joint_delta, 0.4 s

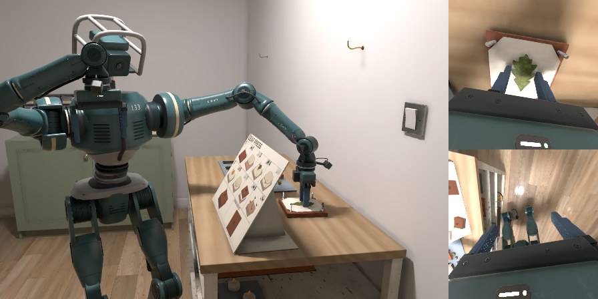R joints 107 32 -70 100 -69 115 -105, 397 -125 334, 0 0 -100, 0 -100 0, 110. L joints -63 134 5 60 -31 54 36, 481 557 35, 0 0 -100, 85 -53 0, 49. Torso joints 368. Base. Camera 1360 -336 516, -83 51 -23, 53 85 0

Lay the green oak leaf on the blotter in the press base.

L502500499502499499501515
